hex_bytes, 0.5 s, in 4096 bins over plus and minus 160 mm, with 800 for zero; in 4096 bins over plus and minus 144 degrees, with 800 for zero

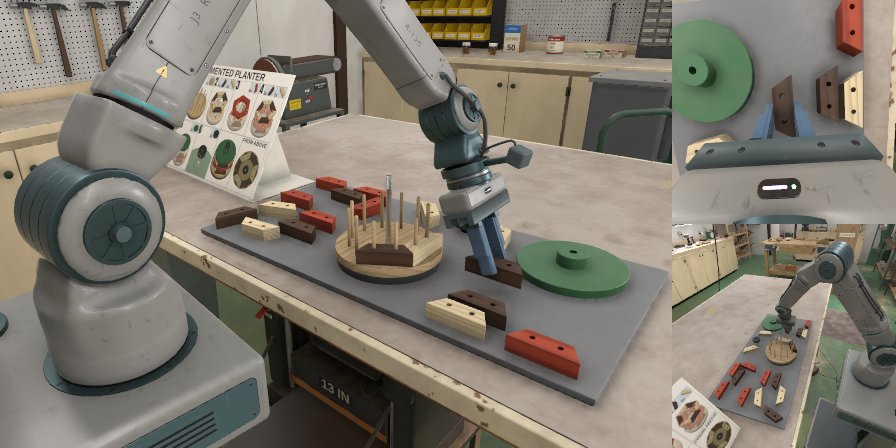R 219 366 662, 29 92 -27, -67 -1 -74, 27. Base. Camera 426, -1 41 91, 100 4 0

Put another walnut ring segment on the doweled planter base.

67584C13B75D80397DD66800800800
